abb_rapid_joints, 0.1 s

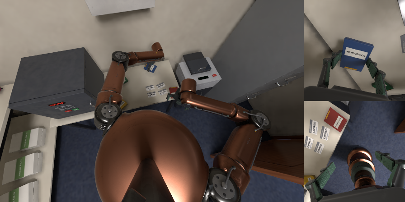R joints 75 36 -66 132 82 -99 109, 400 0 223, 0 0 -100, 0 -100 0, 138. L joints 70 50 -80 66 76 -78 -50, 704 424 74, -2 24 -97, -99 -10 -1, 89. Torso joints 379. Camera 84 30 954, 31 19 -93, 52 -86 0
T_ROB_R: MoveAbsJ [75.0,35.7,-66.0,132.0,82.0,-98.7,108.7], vmax, fine, tool0;
T_ROB_R: g_MoveTo 138.0;
T_ROB_L: MoveAbsJ [70.1,49.6,-80.3,65.9,76.1,-78.0,-50.2], vmax, fine, tool0;
T_ROB_L: g_MoveTo 89.0;
Set_torso [379.3];

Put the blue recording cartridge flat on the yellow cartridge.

T_ROB_R: MoveAbsJ [75.1,35.7,-66.0,132.0,82.0,-98.8,108.7], vmax, fine, tool0;
T_ROB_L: MoveAbsJ [68.4,53.4,-78.8,72.3,77.2,-80.8,-38.0], vmax, fine, tool0;
T_ROB_L: g_MoveTo 79.8;
